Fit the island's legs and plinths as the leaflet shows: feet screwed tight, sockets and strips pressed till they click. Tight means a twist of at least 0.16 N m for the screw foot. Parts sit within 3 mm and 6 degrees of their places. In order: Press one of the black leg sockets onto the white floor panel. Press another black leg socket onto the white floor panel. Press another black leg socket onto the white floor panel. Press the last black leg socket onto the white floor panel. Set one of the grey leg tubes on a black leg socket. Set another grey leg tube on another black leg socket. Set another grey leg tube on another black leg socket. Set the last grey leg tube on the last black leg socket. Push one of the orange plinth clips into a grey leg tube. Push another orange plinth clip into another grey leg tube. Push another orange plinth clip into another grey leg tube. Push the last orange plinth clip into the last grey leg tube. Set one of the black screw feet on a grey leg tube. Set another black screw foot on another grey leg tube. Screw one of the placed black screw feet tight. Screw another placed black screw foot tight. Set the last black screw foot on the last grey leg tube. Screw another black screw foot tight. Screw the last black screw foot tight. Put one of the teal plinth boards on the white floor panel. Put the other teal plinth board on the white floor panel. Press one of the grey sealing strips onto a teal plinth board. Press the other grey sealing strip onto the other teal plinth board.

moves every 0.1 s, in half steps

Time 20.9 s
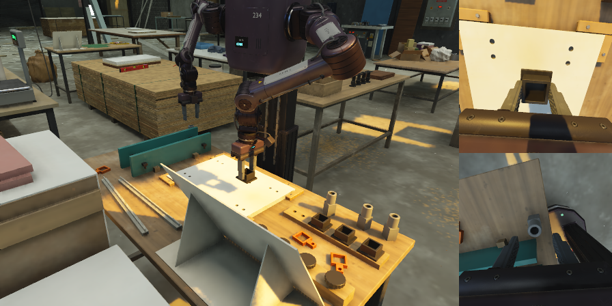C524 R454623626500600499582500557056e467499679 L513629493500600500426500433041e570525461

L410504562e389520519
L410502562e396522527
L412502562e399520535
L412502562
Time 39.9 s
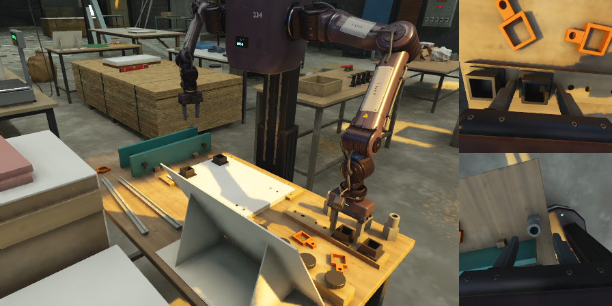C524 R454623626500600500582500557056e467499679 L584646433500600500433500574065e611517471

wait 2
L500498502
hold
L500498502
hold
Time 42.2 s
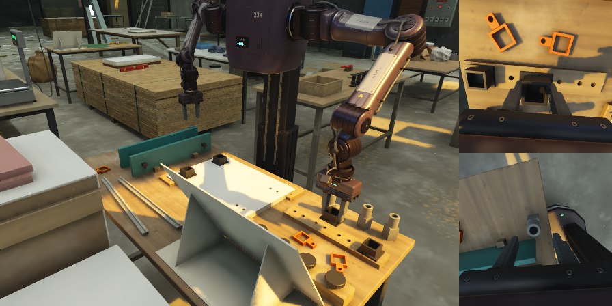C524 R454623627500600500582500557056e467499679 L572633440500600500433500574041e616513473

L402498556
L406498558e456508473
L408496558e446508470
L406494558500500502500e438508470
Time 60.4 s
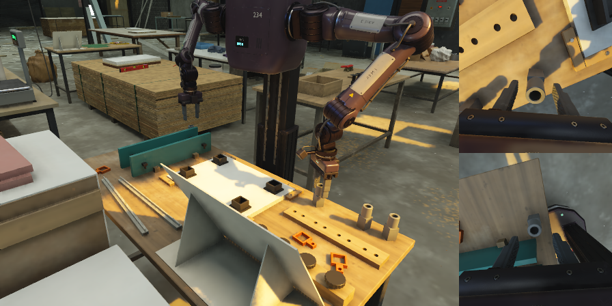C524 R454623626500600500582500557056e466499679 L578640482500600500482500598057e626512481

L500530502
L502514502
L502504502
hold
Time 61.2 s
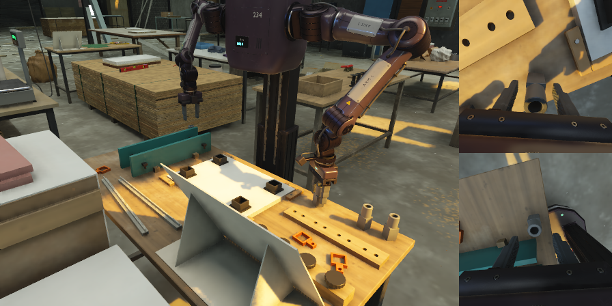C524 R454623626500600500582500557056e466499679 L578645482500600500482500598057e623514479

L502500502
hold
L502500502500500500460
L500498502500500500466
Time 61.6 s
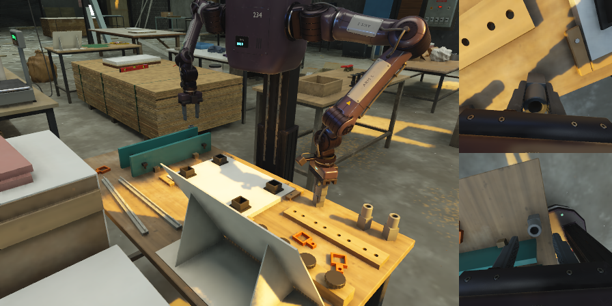C524 R454623626500600500582500557056e466499679 L578645482500600501482500598029e623514479

hold
L500494500
L502466500
L496438506
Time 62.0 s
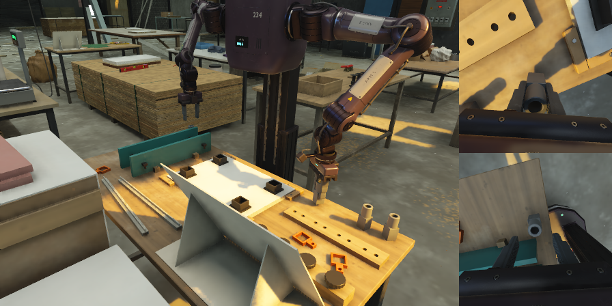C524 R454623626500600500582500557056e466499679 L578640482500600500482500598029e625512481

L468438530498494500500
L440450556498486500500
L425458567500484500500
L421464569502486500500
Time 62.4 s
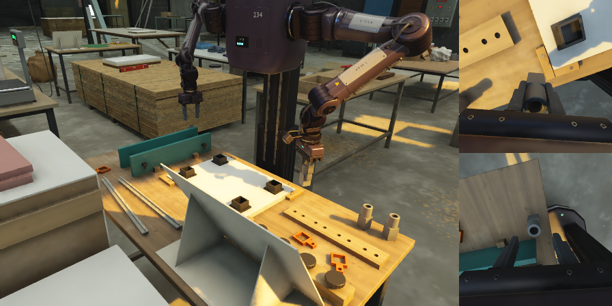C524 R454623627500600499582500557056e466499679 L565629494500600500473500596029e624512480

L419474571502486500500
L421486573500484500500
L419492573500484500500
L419496575500484500500
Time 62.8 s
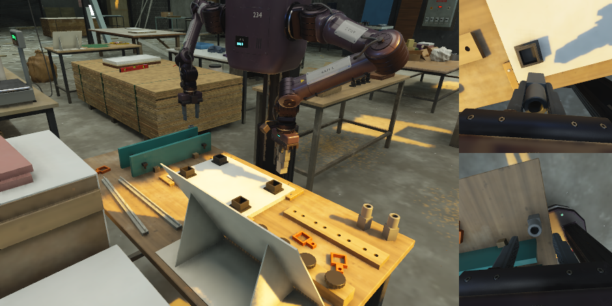C524 R454623626500600500582500557056e466499679 L547626509500600500463500593029e603522467

L419496573500484500500
L421496575500484500500
L419496575500484500500e341550505
L419496575500484500500e329522517
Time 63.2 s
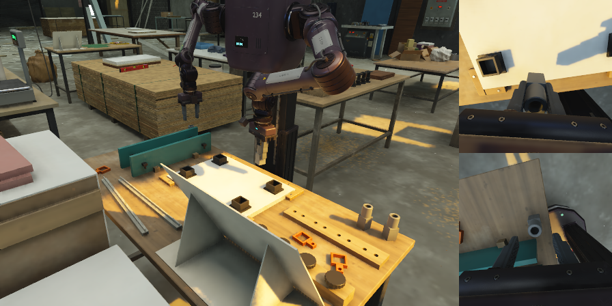C524 R454623626500600500582500557056e467499679 L528625526500600500452500588029e570535464

L419496573500484500500e328494529
L421496573500484500500e337478545
L421496575500486500500e352470558
L423496573500486500500e377476566
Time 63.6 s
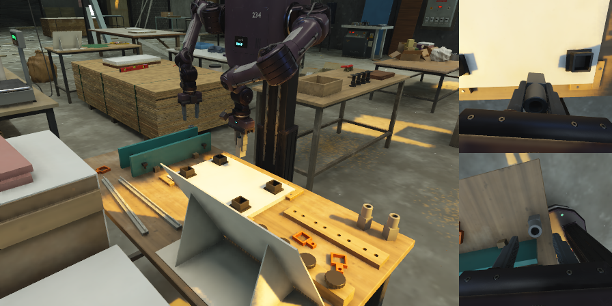C524 R454623627500600499582500557056e467499679 L510625542501600499442501582029e533532474

L423496573502484500500e401480572
L425496571502486502500e417482573
L438496558500488502500
L457496539500492502500
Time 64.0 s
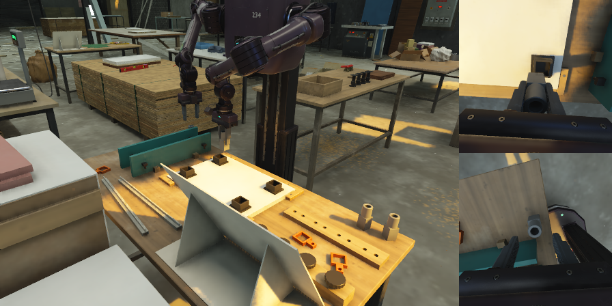C524 R454623627500600499582500557056e467499679 L495624556501600500434501575029e515529489

L481498521502496500500
L498500506
L502498500500500502500
hold
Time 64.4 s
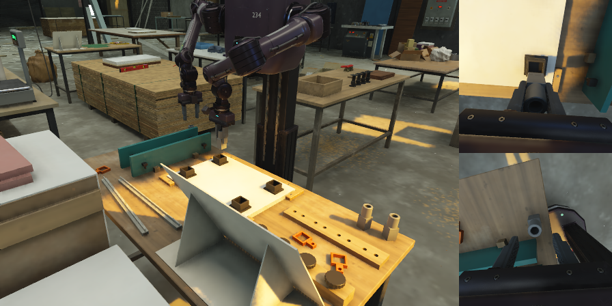C524 R454623626500600500582500557056e467499679 L493624557500600500433500574029e514529491

hold
hold
hold
L504500498
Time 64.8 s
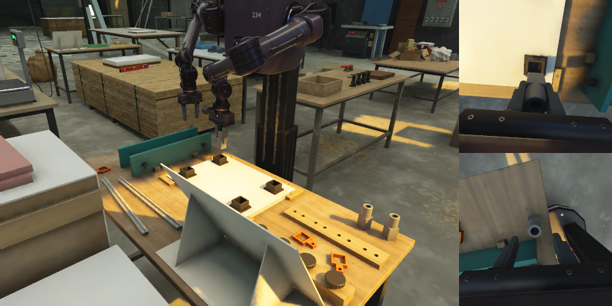C524 R454623627500600499582500557056e467499679 L493624557500600500433500574029e513529492

hold
hold
L504498500
hold
hold
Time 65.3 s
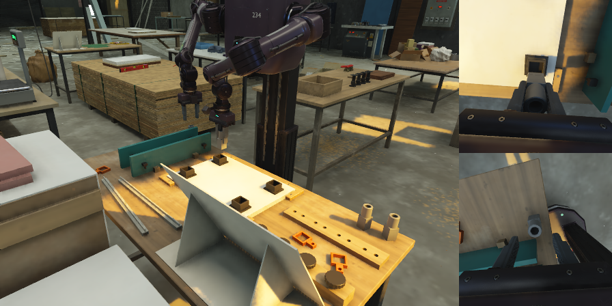C524 R454623626500600499582500557056e467499679 L493624557500600500433500574029e514529491

L494522494
L489544487
L493540489
L498524496
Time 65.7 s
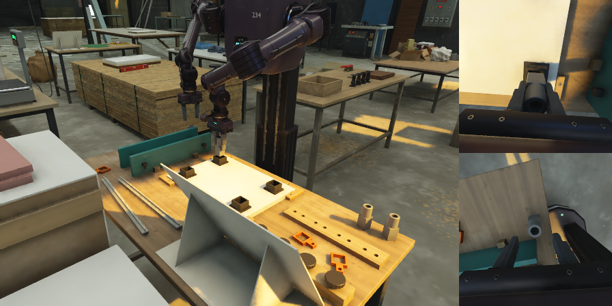C524 R454623626500600499582500557056e467499679 L491632555500600500433500574029e514532492

L502518500
L504520502
L502534502
L502544500
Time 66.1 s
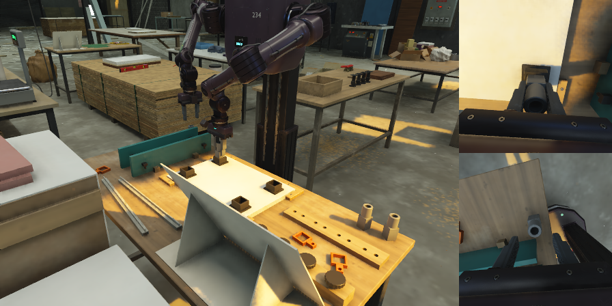C524 R454623627500600499582500557056e467499679 L491638555500600500433500575029e515535493

L502530500
hold
L502508500
L502502500
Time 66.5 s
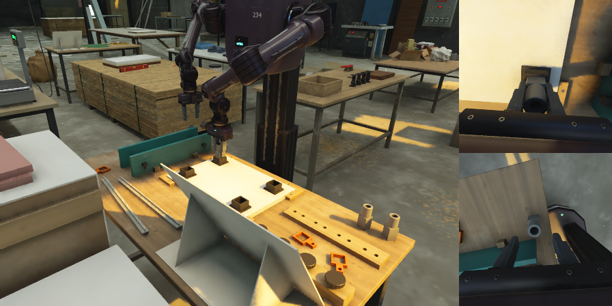C524 R454623626500600499582500557056e466499679 L491639555500600500433500575029e515536494

L504500500
hold
hold
L504500500500500500527
hold
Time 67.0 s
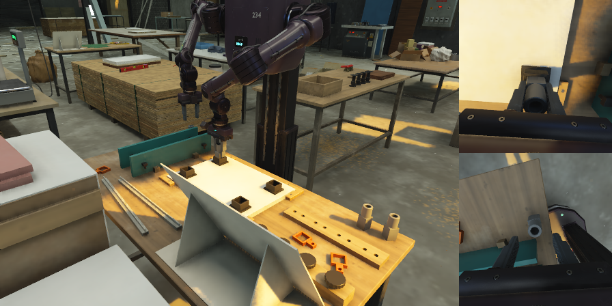C524 R454623626500600499582500557056e467499679 L491639555500600500433500575029e515536494

hold
hold
L502500500
hold
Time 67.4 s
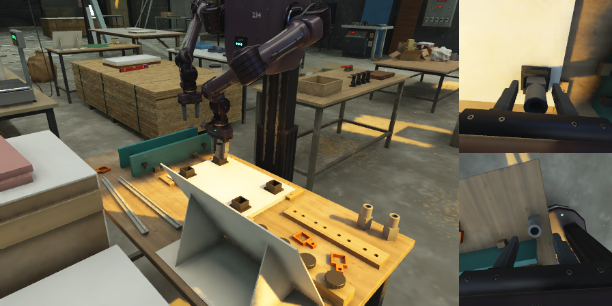C524 R454623627500600499582500557056e467499679 L491639555500600500433500575056e515536494

hold
hold
L502474500
L502428500
L513410491
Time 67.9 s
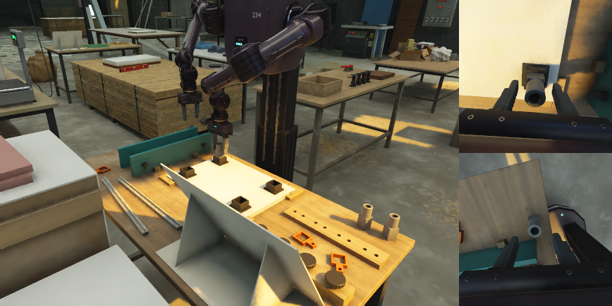C524 R454623626500600499582500557056e467499679 L491632556500600500433500575056e515533492

L530426476e506450466
L549456457500502500500e521452453
L568486440500504500500e542468443
L579502431500506498500
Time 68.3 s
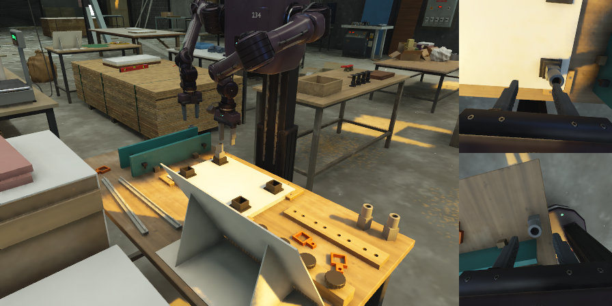C524 R454623627500600499582500557056e467499679 L501621547500600500434500576056e520524481

L583504427500506498500
L583504429500506500500
L581502429
L581500427500504500500
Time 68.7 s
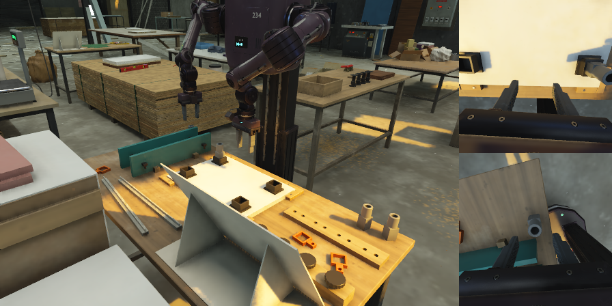C524 R454623626500600499582500557056e467499679 L518622531500600500438500578056e539520467

L583500427500506500500e636488451
L583500429500506500500e669508465
L585502428500506500500e679500486
L585502426498506500500e670476503
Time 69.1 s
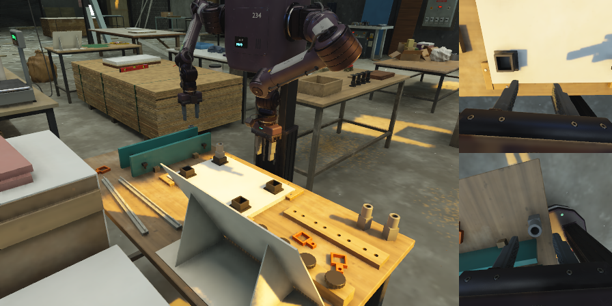C524 R454623626500600499582500557056e467499679 L536622514500600501441500581056e574518459

L581500427498504500500e661468525
L579500431500504500500e665472547
L577500433500506500500e660488573
L579500431500506500500e642490588
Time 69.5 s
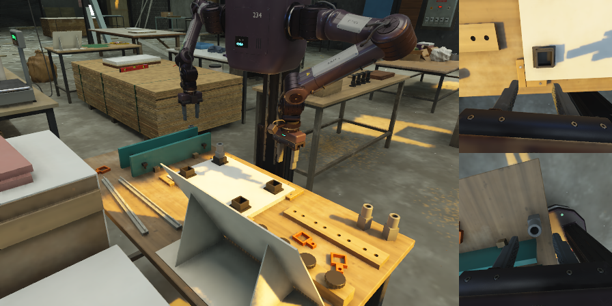C524 R454623626500600499582500557056e467499679 L553622499500600500444500583056e610513469

L583502429500506500500e616486590
L583500427500506500500e591482584
L581500427498506500500e565480571
L583500429498506498500
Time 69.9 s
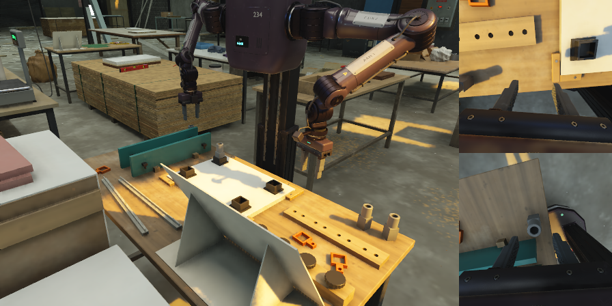C524 R454623626500600500582500557056e466499679 L571623482500600500448500585056e631509488

L581500429
L579500427500504500500
L579500427500506500500
L579500427500506500500
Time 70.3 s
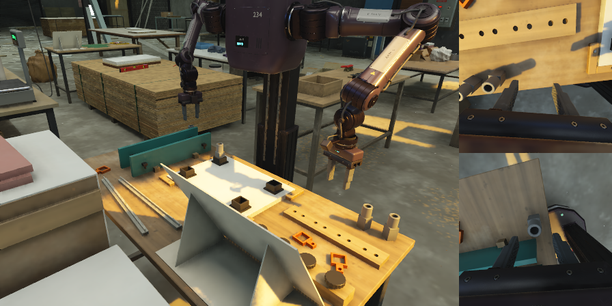C524 R454623626500600499582500557056e466499679 L589623466500600500451500587056e637505496

L581500429500506500500e509500515
L572500437498504500500
L555498452498502500500
L536498470
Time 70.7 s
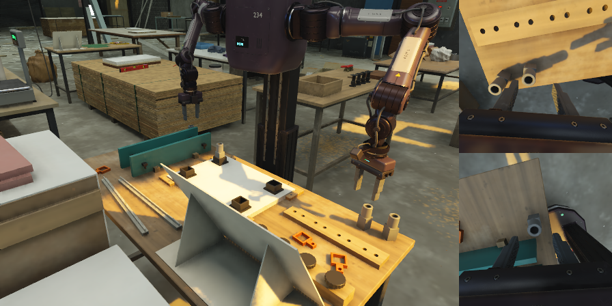C524 R454623626500600499582500557056e467499679 L604623452500600500454500589056e638505498

L515498487
hold
hold
L500500502500502500500
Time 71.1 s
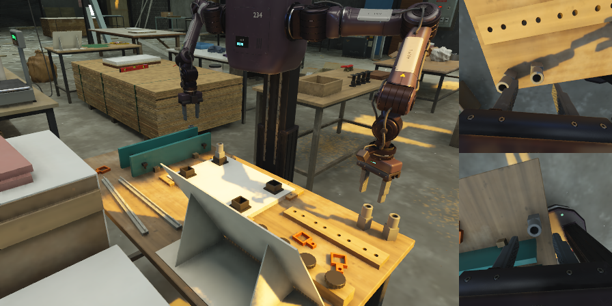C524 R454623626500600500582500557056e467499679 L606623450500600500454500589056e638505498

L500500502
hold
hold
hold
L498498504
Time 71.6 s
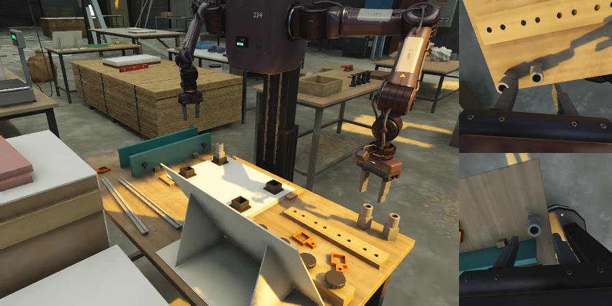C524 R454623626500600500582500557056e466499679 L606623451500600500455500589056e638505498

hold
hold
hold
R498534502500486500500e445508482 L500536502500502500500
R498568502502474500500e390516461 L500574502500504500500
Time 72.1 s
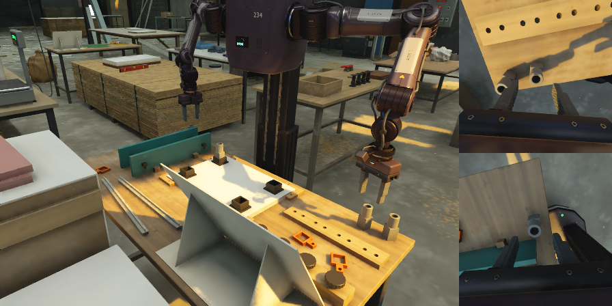C524 R454626627500600500580500560056e462500677 L606626451500600500455500590056e636506496

R496578500502482500500e377530444 L496580502
R496572500e388532434 L496570500
R498560502e410530436 L500554500
R502544502498500502500e437528446 L502538502
